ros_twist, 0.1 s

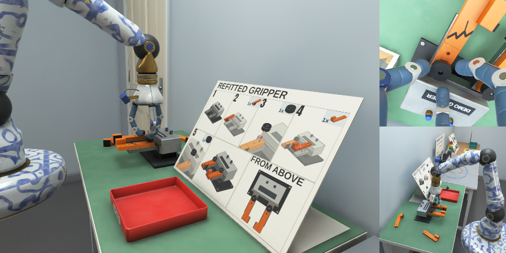R 466 -106 954, 0 0 -100, 6 100 0, 35, tips 0 -26 146, 22 13 146, -22 13 146. Base. Camera 212 -821 1165, 47 85 -24, 88 -48 2

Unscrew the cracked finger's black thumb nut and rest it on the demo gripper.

twist: {linear: {x: 0.008, y: -0.001, z: -0.002}, angular: {x: 0.00, y: 0.00, z: -2.21}}
gripper: {position: 0.037}
thumb: {thumb_x: 0.000, thumb_y: 0.000, thumb_z: 0.000}
index: {index_x: 0.000, index_y: 0.000, index_z: 0.000}
middle: {middle_x: 0.000, middle_y: 0.000, middle_z: 0.000}
cmd_vel: {linear: {x: 0.000, y: 0.000}, angular: {z: 0.00}}
